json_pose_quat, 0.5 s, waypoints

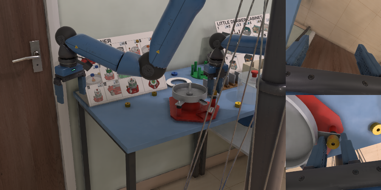R 209 -160 87, -1 0 -100, -51 -86 0, 30. L 499 397 177, 0 0 -100, 0 100 0, 94. Base. Camera -515 1176 749, 59 -69 -42, -76 -65 -1
{"right": {"position": [0.209, -0.160, 0.087], "rotation": [0.000, 0.965, -0.263, -0.004], "gripper": 0.030}, "left": {"position": [0.499, 0.397, 0.177], "rotation": [0.000, 0.000, -1.000, 0.000], "gripper": 0.094}, "base": [0.000, 0.000, 0.000]}

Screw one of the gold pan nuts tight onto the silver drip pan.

{"right": {"position": [0.210, -0.159, 0.087], "rotation": [0.000, 0.957, -0.291, -0.004], "gripper": 0.000}}
